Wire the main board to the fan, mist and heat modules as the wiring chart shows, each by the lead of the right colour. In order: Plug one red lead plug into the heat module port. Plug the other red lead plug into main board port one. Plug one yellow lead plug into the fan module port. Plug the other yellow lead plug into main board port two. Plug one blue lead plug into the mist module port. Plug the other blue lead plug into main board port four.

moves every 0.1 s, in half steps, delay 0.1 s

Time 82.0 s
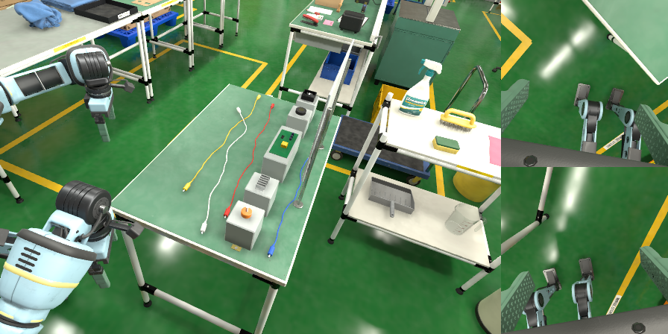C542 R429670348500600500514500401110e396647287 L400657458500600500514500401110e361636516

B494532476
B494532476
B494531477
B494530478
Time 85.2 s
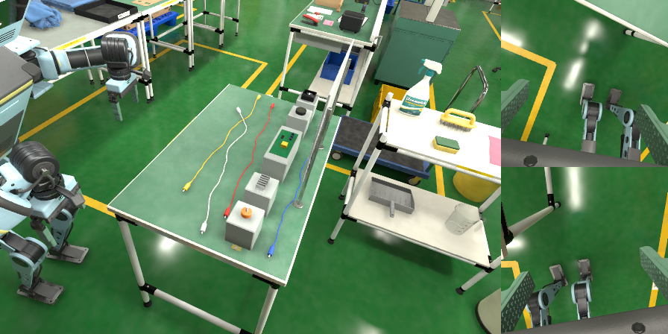C542 R397670372500600500480500402110e347647323 L406657485500600500480500402110e388636552

B501501500
B502503499
B503506499
B505509498
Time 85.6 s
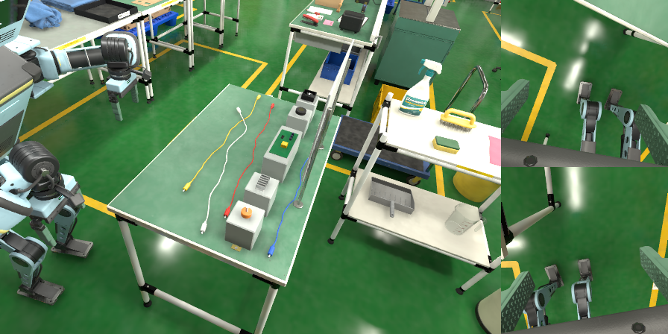C542 R398670372500600500480500402110e347647324 L407657485500600500480500402110e389636553

B507511498
B508514497
B510517497
B511520496
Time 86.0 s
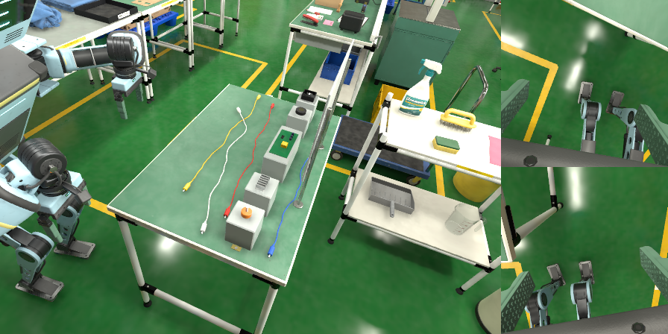C542 R401670376500600500479500402110e351647329 L411657489500600500479500402110e395636557

B512522496
B514524495
B516526495
B517528495
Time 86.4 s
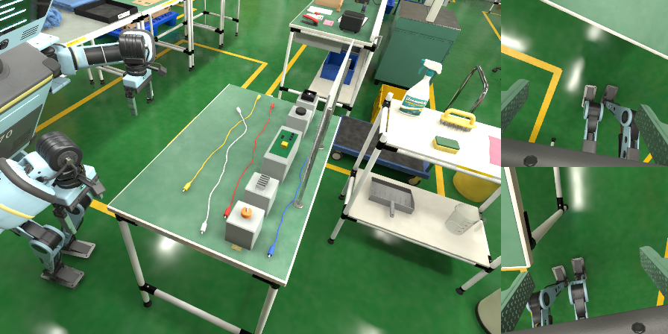C542 R408670383500600500478500402110e357647337 L419657496500600500478500403110e404636564

B517531494
B518533494
B520534494
B521535493
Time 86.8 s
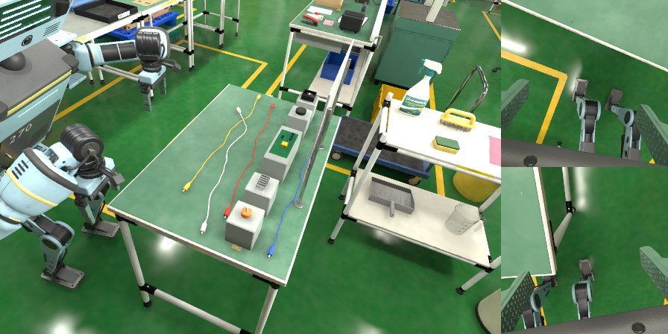C542 R415670391500600500476500403110e363647345 L429657504500600500476500403110e413636572

B521536493
B522537493
B522538493
B523539492
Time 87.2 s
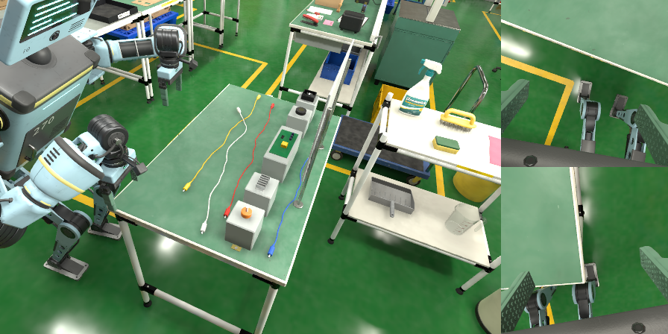C542 R427670402500600500474500403110e373647357 L442657515500600500474500403110e428636582

B523539492
B523540492
B523540493
B523540493
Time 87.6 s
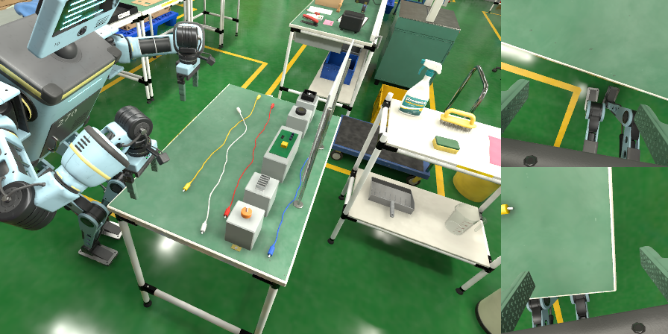C542 R440670415500600500472500404110e387647372 L459657527500600500472500404110e448636597

B523539492
B523538492
B522538493
B521537493
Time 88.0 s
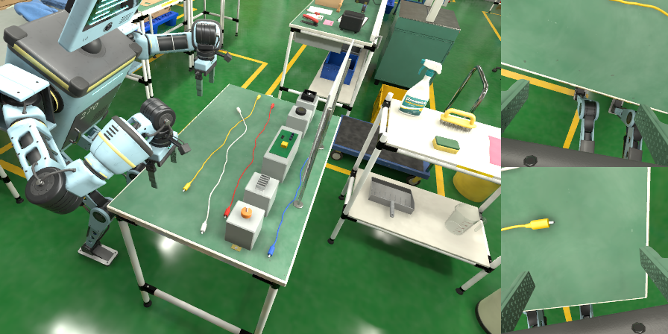C542 R451670425500600500470500405110e396647382 L472657536500600500470500405110e461636605

B521536493
B520534494
B519533494
B518531494
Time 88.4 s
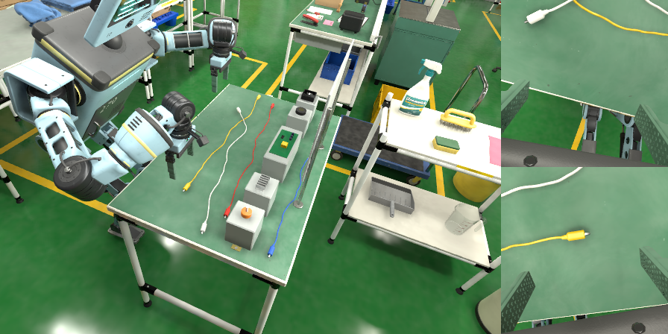C542 R463670435500600500468500405110e406647393 L486657546500600500468500405110e476636614

B517529494
B516527495
B514525495
B513522496
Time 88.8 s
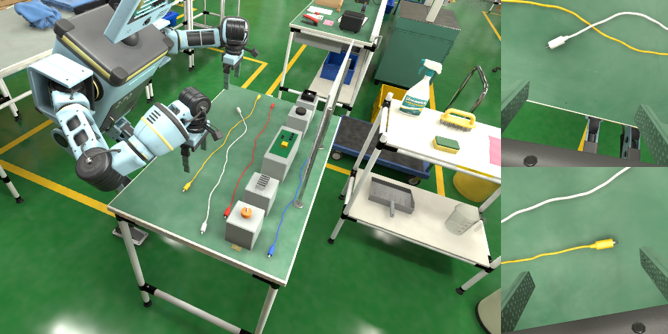C542 R472670443500600500466500406110e415647402 L497657553500600500466500406110e489636622

B512520496
B510518497
B508515497
B507512498
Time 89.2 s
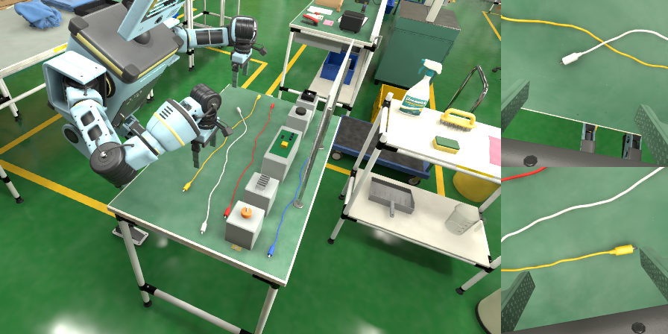C542 R480670449500600500465500406110e423647409 L506657559500600500465500406110e499636628

B506509498
B504507498
B502504499
hold
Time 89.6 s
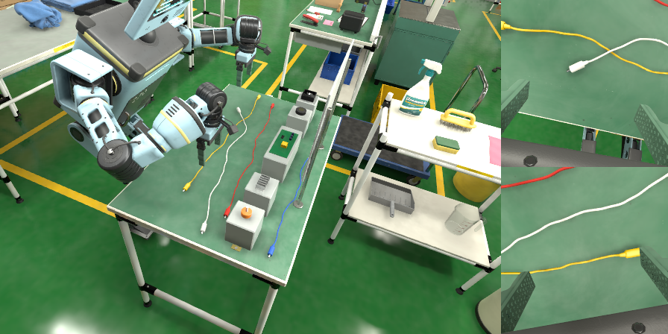C542 R483670451500600500465500406110e425647411 L510657561500600500464500407110e502636630

hold
hold
hold
hold
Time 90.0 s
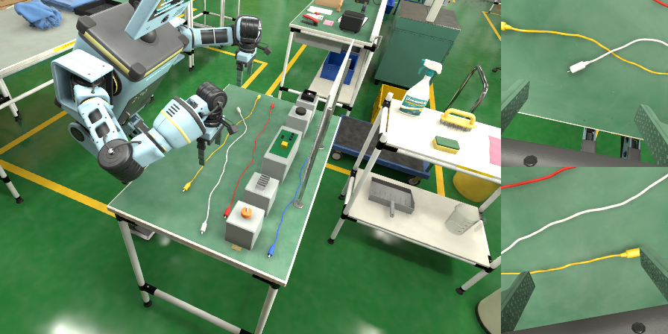C542 R482670451500600500465500406110e425647411 L510657561500600500464500407110e502636630

R503502490496514498500e494488494 L513508505502486496495e496490511
R505506478495526497500e488478489 L527516510504470493489e492480514
R505506473493532496500e484474487 L533518515504464493500e490474518
R507508474493532496500e486474488 L533518515504464493494e487472520
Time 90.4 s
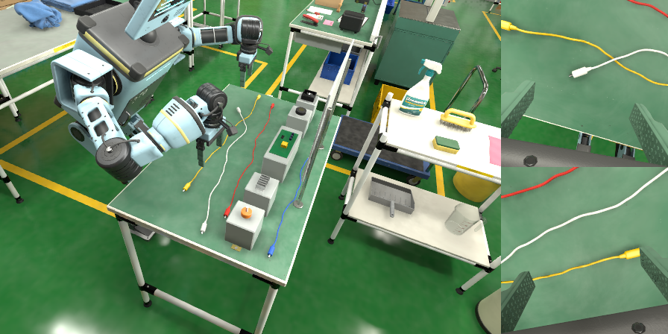C542 R483671449501600498456498410110e423645410 L512658562502600502475502403099e501634632

R507510474491532495500e487474491 L533520515502464492500e490468518
R507510474491534495500e489474492 L534522514503462490495e491472513
R507508474493534496500e489474492 L534520512505462491500e495484504
R507508474493532496500e495476497 L534520512504464493494e502498501
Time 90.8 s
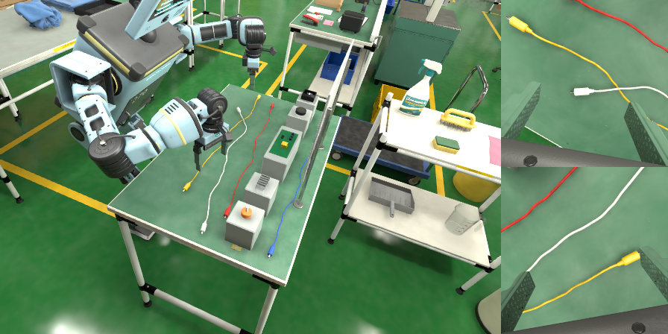C542 R485673443503600491435495424110e421639408 L520663565507600506502505400088e499627635

R510506473491532495500e495476497 L533518511504464493500
R510506473491532495500e495478497 L532520513505464491495
R507508474493532496500e498486499 L532520513505464491500
R505506473493532496500 L530518512503464490494
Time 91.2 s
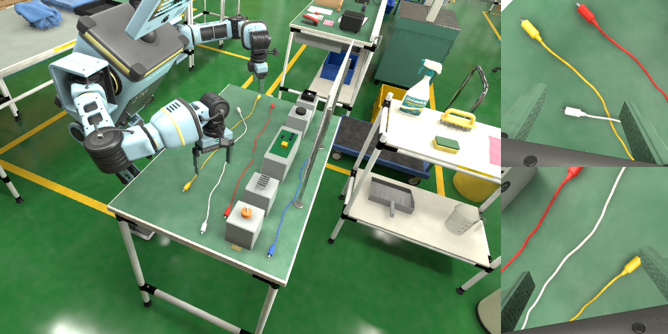C542 R486675437503599484418493443110e420634407 L527667568510599511530508405077e500628634

R505510471493532496500 L530522512502464492500
R505512471493532496500 L530522512504464493494
R505514473491534495500 L531524510505464491500
R507516474491534495500 L529526509505464491495
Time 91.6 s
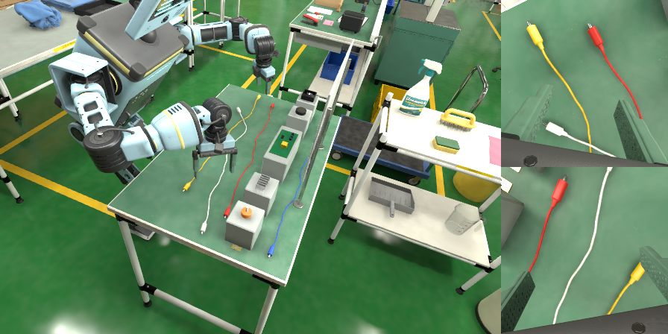C542 R488677430501598478406494468110e420635407 L534672571512598518558508419065e501630632

R506516476493532496500 L527526510505464491500
R504516480493532496500 L527524510505462491494e506500485
R504516480491532495500 L527524510502464492500
R504518480491532495500 L526524512502464492495
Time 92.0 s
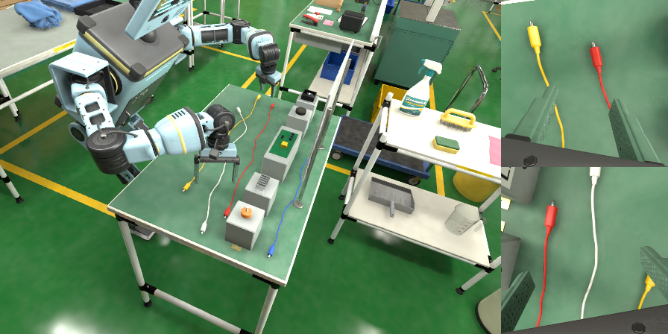C542 R489680426498596473401495489110e421636408 L540677573512596524576506436054e502631630

R503522479492532498500 L523530512505464491500
R503522481493532496500 L522528510505464491495
R502520483493530496500 L520526509504466493500
R503516486493526496500 L517522507504470493500
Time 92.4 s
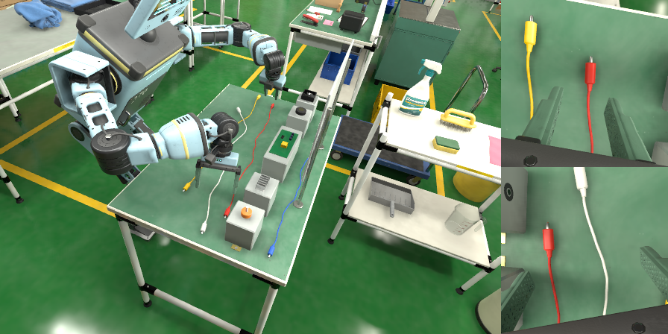C542 R490685421493595468401498517110e423638409 L545684575510595531593502462044e504634626

R503508490496516498500 L509514505502484496500
hold
hold
L500500500
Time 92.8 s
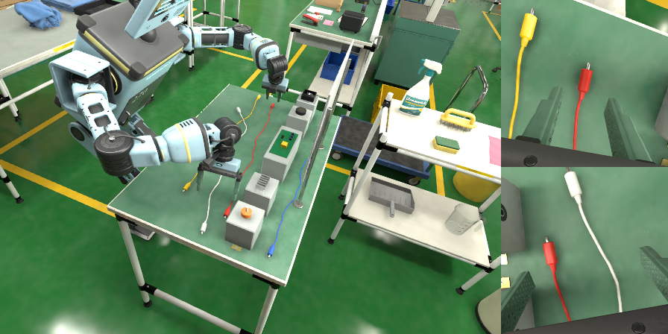C542 R490686419491594467404500527110e423639409 L547686576509594533596500472044e504635625

R500504500 L502504501500500500495
R501518494 L503520506
R501532485 L505538512500498500496
R499538481e491510495 L502548517
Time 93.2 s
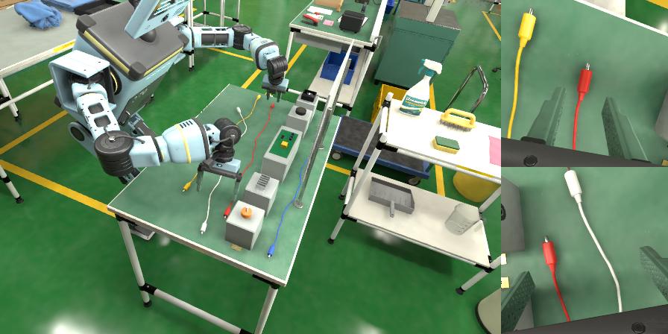C542 R490688419491594467404500526110e423640409 L547688577509594533596500472039e504636625

R498536483e493508496 L502548517e497514514
R500532487e496510498 L502538513
R501528489 L502524508
R500518496 L502514505
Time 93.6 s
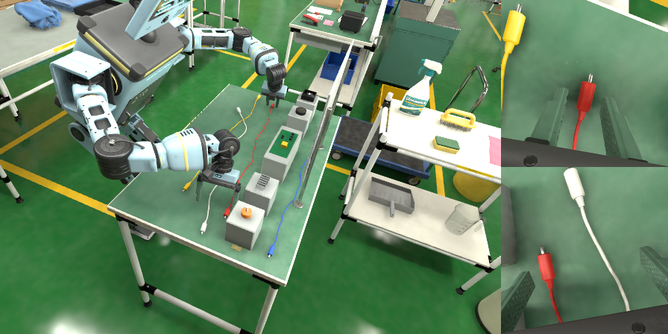C542 R490696416491594467404500526110e422642409 L548697580509594533596500473035e503639627

L501506503500500500503
R500500500
R500498500498500499460 L498498499500500500497
R500500500498502499460
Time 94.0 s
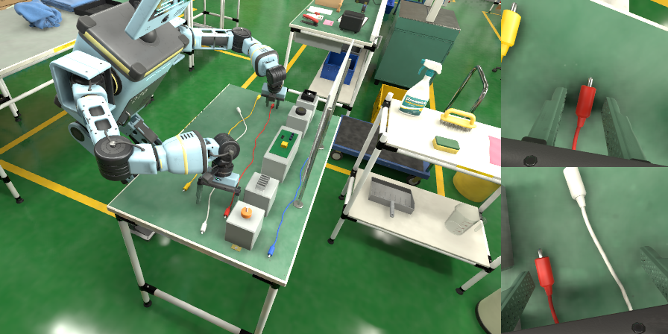C542 R490698415491594467404500526110e422643409 L548699581509594533596500473038e503640628

R500500500500500500460
R500500500500500500460
R501500498500500500460
R500500500500500500460
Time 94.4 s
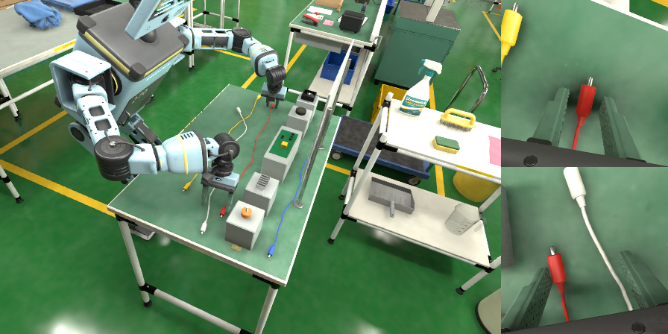C542 R490698415491594467404500527057e422643409 L548699580509594533596500473033e503640628

R500500500500500500471
hold
hold
hold
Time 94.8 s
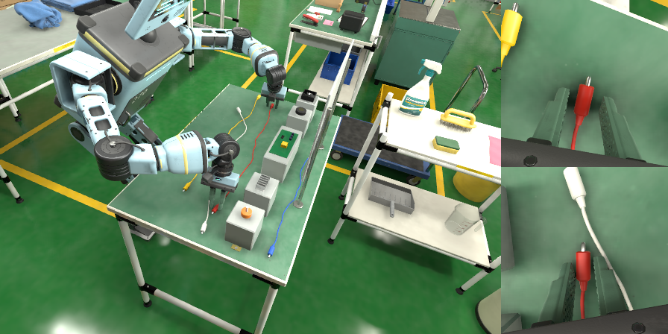C542 R490698415491594467404500527021e422643409 L548699580509594533596500473033e503640628

hold
R499506502
R497510501500500500479 L500500500500500500467
R497508501
hold
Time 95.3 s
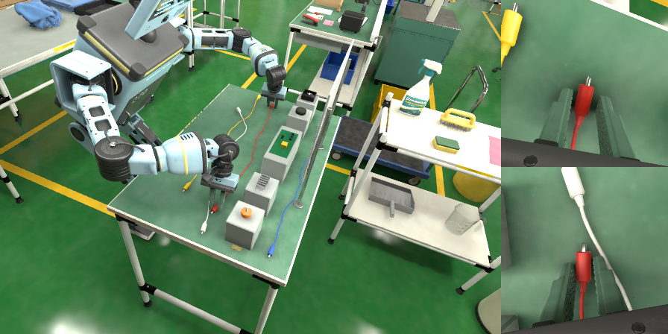C542 R490699415491594467404500527014e422644409 L548699581509594533596500473019e503640628

R500502500
hold
hold
R495480504 L496478500500502500500
R487456511500498500500 L489454499500506500500
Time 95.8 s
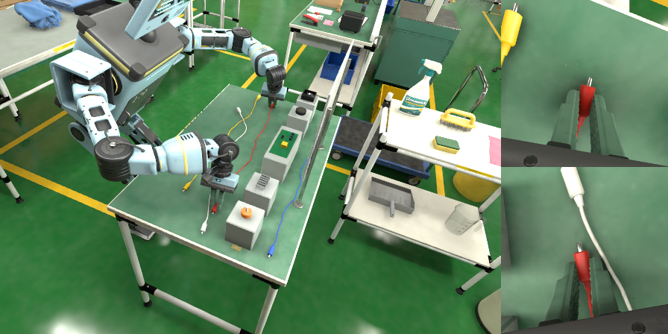C542 R489698415491594467404500527013e421643409 L548698580509594533596501472013e503639628

R475432521500494500500 L478432502498510499500
R462422527500490500500e478454486 L469426503500516500500
R455424528499484502500e468438483 L462426502500524500500
R452434526501478503500e465440485 L460434499500532500500e486460529
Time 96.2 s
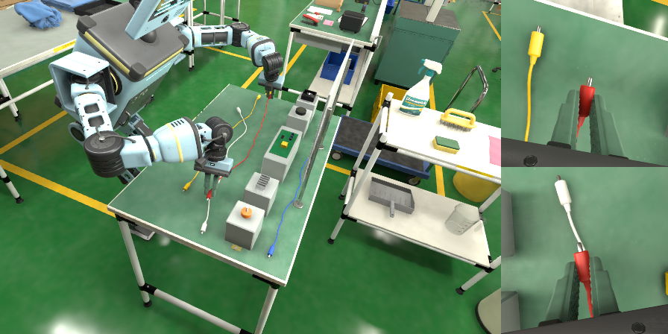C542 R482682421494594465402501519013e416634406 L542682581514594531592499460013e501633633

R457444524502474501500e466456488 L463448493502536501500e489456521
R466452525502472501500e471462491 L463458484502538501500e492466511
R480466523499470502500e480464498 L469472469500538500500
R493480521499468502500e489478499 L475484459499536502500
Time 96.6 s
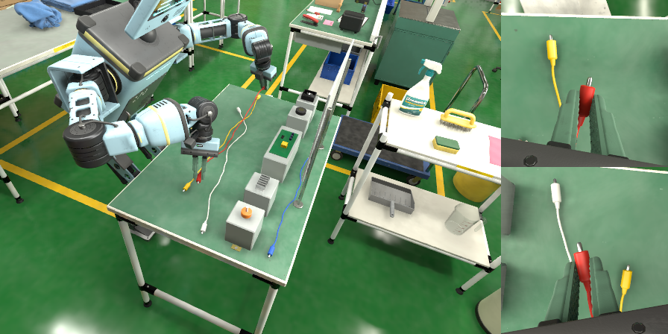C542 R475673425500594465400500501013e411627403 L535673578521594527579499439013e499627637

R505492516502468501500e492492498 L483492443501538503500
R516498513502466501500 L488496430500538500500
R520506513500466500500 L491504425500538500500
R522506514501466498500 L493506425500538500500
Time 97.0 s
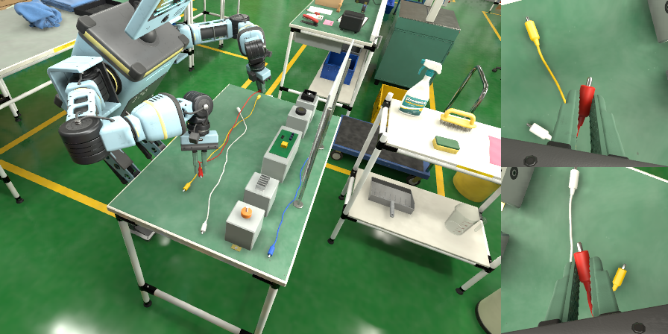C542 R477671429508594466403499476013e409624403 L531672565527594520559500420013e501626631

R522504514501464498500 L489502424498536499500e516494454
R519502511500464500500 L486502422498536499500e514490449
R518504512500466500500 L486504422500538500500
R521506516500466500500 L487508423500538500500
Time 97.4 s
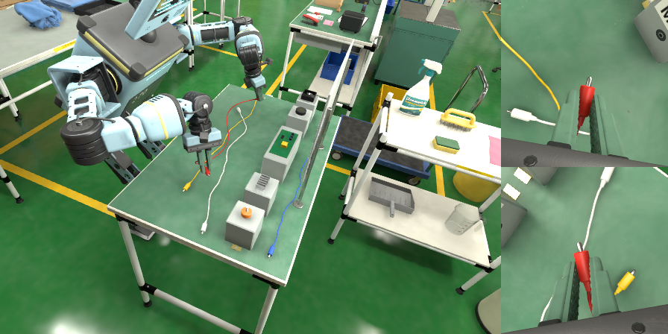C542 R482672432517594470414500449013e410625403 L528673547532594511531500405013e505625618

R523504517500466500500 L490506422500538500500
R524502515500466500500 L490504422500538500500
R521504516501464498500 L490504422498538499500
R520506518501464498500 L491506425498538499500e504500450
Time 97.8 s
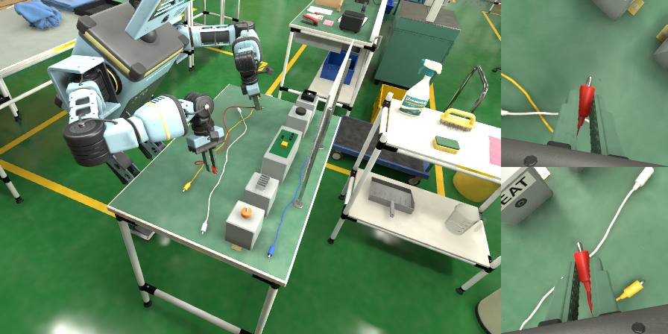C542 R486673435524594475428500431012e411626404 L526674532534594503507501400013e507625609

R522510514500466500500 L494510426500538500500e502500454
R529518509500468500500 L501516430500536500500e502516454
R546534502500470500500 L517532432498534499500e502530454
R561552497500472500500 L531550435500532500500
